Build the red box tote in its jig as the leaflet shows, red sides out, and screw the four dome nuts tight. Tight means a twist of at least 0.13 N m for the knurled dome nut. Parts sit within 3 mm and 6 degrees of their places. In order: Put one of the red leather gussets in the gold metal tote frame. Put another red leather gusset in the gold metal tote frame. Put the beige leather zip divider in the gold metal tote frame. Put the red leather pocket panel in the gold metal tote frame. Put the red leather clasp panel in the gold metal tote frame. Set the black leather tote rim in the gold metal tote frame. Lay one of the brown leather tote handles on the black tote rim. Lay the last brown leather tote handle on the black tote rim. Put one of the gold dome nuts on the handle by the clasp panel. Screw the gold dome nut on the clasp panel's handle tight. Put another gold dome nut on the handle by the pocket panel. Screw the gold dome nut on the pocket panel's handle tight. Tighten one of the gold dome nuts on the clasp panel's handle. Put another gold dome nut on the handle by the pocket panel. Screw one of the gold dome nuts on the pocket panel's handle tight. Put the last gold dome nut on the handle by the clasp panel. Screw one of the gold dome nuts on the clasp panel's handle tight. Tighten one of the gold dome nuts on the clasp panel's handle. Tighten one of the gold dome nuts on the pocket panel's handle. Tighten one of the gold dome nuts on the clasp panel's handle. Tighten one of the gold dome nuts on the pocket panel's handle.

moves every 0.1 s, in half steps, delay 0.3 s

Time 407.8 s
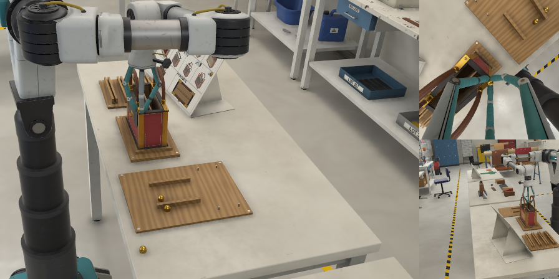C531 R464688589502600502416503447010t500494699i508505698m486512700e515597523

R496498502500522500500t498518493
R496498502500532500500t498518493
R496498502500536500500t498519493i469497487
R496498502500528500500t498519492m535470478
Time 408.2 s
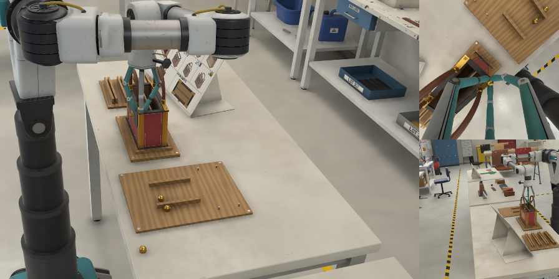C531 R464688589502600502414503448010t500493699i508505698m486511700e515597523

Rt498519492i469498487
Rt498519492m534468478
Rt498520492i470499487
R496498504500502498500t498520492m533467478
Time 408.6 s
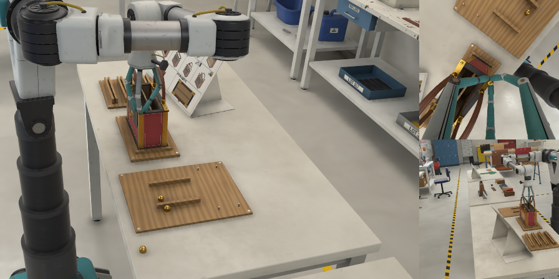C531 R463688588502600502407502464010t500493699i508505698m487513699e515598523

Rt499520492
Rt499520492i470499488
R496498504500506498500t499520492m533466478
R496498502500516498500t499520492i470500488
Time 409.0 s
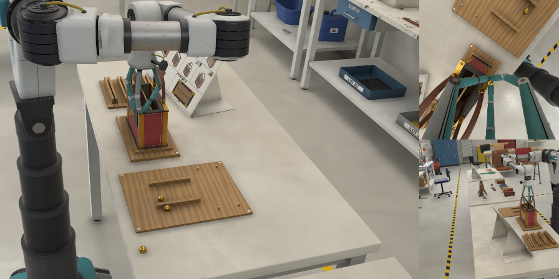C531 R463688588502600501406502465010t500493699i508505698m487513699e515598523

R496498502500528498500t499521492m532465478
R496498502502534500500t499521492
R498498502502534500500t499521491i471500489
Rt499522491m531464478
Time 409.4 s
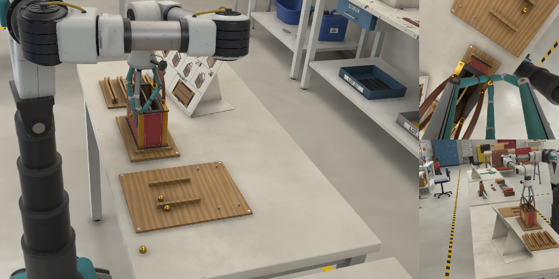C531 R463688588502600501405502469010t500493699i508505698m487513699e515598523

R498498504500514498500t499522491i472501489m531463478
Rt499522491i475499490m530463478
Rt499522490
Rt499523490i476498490
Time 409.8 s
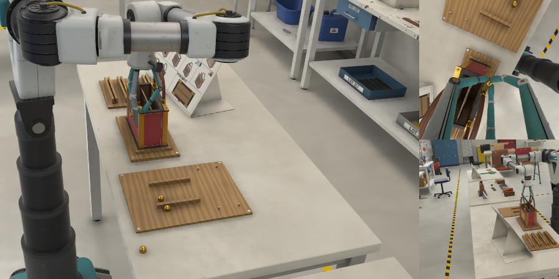C531 R462688587502600501401502484009t500493699i505506697m488513699e515598522

Rt499520492i481495492m527468482
Rt500508497i491499497m512487494
Rt500499500i500501500m499500500
Rt500499500i501501500m499500500
Rt500498500i500501500m498500500
Rt500498500i500501500m498500500
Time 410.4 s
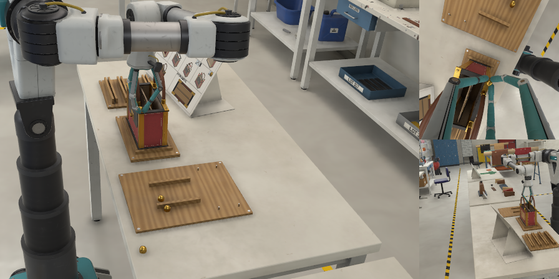C531 R462688587502600501401502486011t500492699i506507698m488513699e515598523

Rt500496500i502503500m496501500
Rt500487500i509506500m489502500
R498498502t500489500i511506500m488500500
Ri509503501m491499500
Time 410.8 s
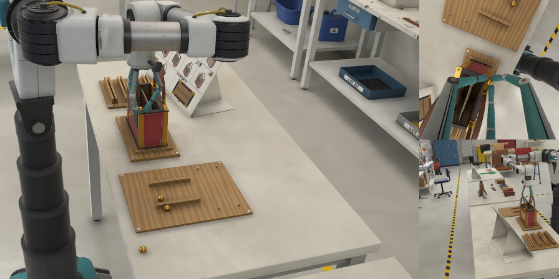C531 R462688588502600501401503486017t500489699i510508698m486515699e515598523

Rt500499500i503499501m495497500
hold
Rm498496500
hold
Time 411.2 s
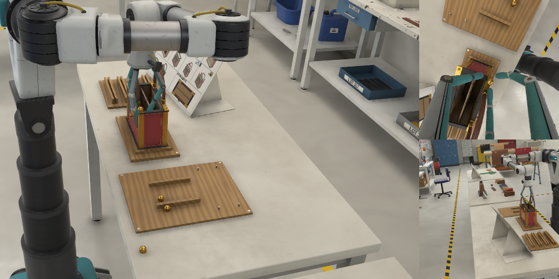C531 R462688588503600501401503486039t500477700i520513699m475517699e515598523

Rm499495500
Rm500494500
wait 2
R498498502500468500500m500494499e500492498
R496500502500434500500
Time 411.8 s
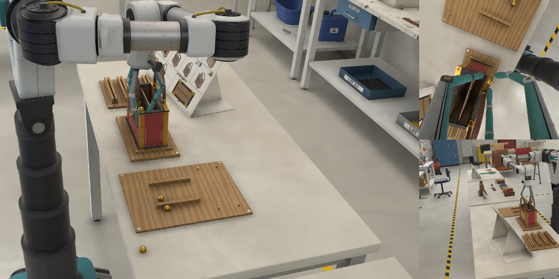C531 R462688588503600501401503486038t500477700i520512699m474516700e515598523

R494500502500406500500m501494499
R492498503500398500500
R490498503500396500500m502502500
R490498503500394500500m503503501
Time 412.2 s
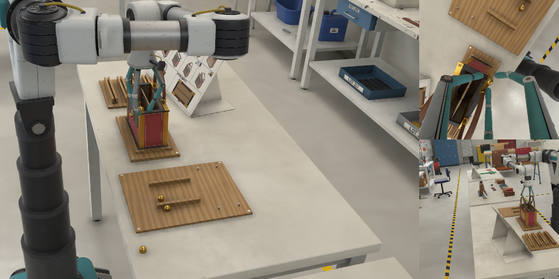C531 R463688588502600502406503466037t500477700i520512699m474511699e515598523

R490500505500394500500m504502501e500494502
R492500505500398500500m504500500
R494498502500426500500m503499500
Rm502499500
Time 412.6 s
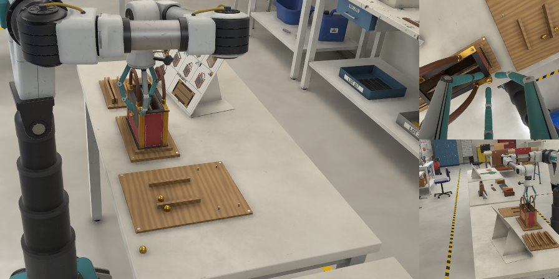C531 R463688590501600503440503420035t500477700i520512699m477512699e515597524

hold
R498498500
hold
hold
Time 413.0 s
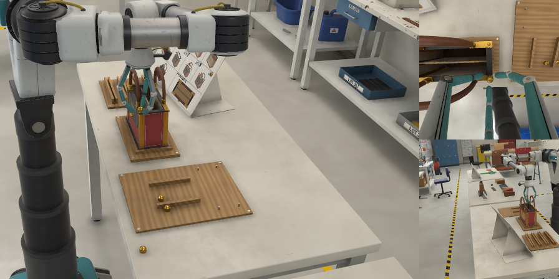C531 R462688592500600503476502403033t500477700i520512699m480511700e514596524

hold
R500498502
hold
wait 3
Rt500505500i496497500m505497500
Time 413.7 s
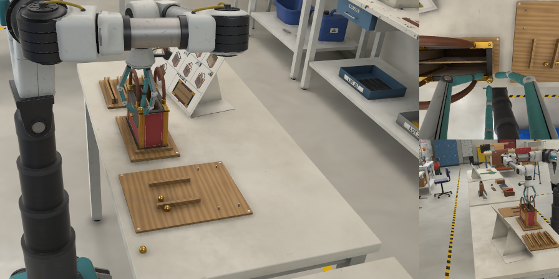C531 R463688592500600503476503403033t500477700i520512699m480511700e514596524

hold
Rt500505500i496498500m505497500
R496500500t500505500i496498500m505497500
Rt500501500i496498500m505497500
Ri496498500m505497500
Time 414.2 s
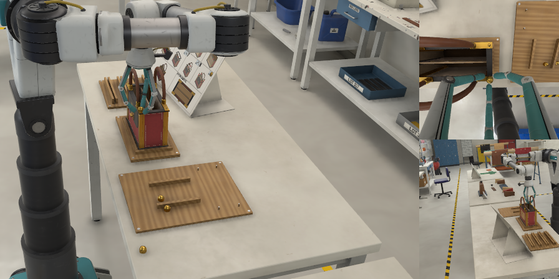C531 R463688592500600503476503403024t500482700i516509699m485509700e514596524

Rt500502500i499500500m501499500
Rt500507498i495497498m506497497
Rt500511497i490494496m511494495
Rt500513496i486492495m515492494
R496498500t500512496m515492494
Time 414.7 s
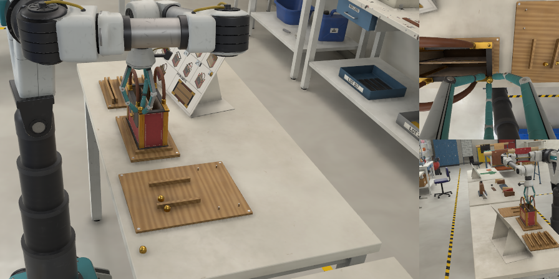C531 R463688592500600503476503403018t500483700i513508700m488506700e514596524

hold
Ri489495495
hold
Rt500509497m516493494
Ri489495496
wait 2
Rt500516494i480491492m526487488
Rt500524490i470485485m537481481
Rt500525490i469485485m537481480
Rm539480479
Rt500523491m537482481
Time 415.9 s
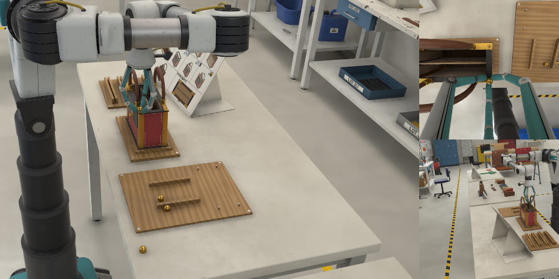C531 R463688592500600503476503403013t500487698i510506698m487506700e514596524

Ri470487485
hold
hold
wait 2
Rt499521491i470487485m538483480
